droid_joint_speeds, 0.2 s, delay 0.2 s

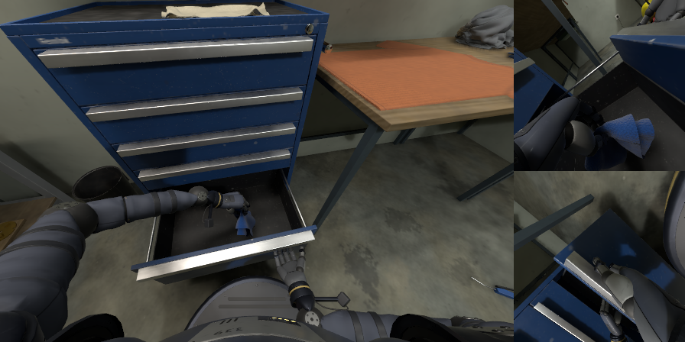R joints 4 42 -85 121 -65 -72 -89, 337 -103 444, 93 21 29, 30 0 -95, 0, tips 64 96 80, 24 81 104, 4 85 111, -13 78 104, -32 99 105. L joints 56 39 -96 85 -71 21 123, 486 68 343, 5 -20 -98, -27 94 -20, 8, tips 16 -36 124, 22 -59 126, 4 -59 125, -13 -52 122, -28 -53 109. Torso joints 321. Base. Head 0 49. Camera 129 0 1029, 66 0 -75, 0 -100 0

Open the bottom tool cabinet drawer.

[0.00, 0.00, 0.00, 0.00, 0.00, 0.00, 0.00, 1.00, 0.000, 0.000, 0.000, 0.000, 0.000, 0.000, 0.000, 0.000, 0.000, 0.000, 0.000, 0.000, 0.000, 0.000, 0.000, -0.22, 0.08, 0.20, -0.11, 0.19, 0.10, -0.40, 1.00, 0.000, 0.000, 0.000, 0.000, 0.000, 0.000, 0.000, 0.000, 0.000, 0.000, 0.000, 0.000, 0.000, 0.000, 0.000, 0.000, 0.000, 0.000, 0.00, 0.00, 0.00]
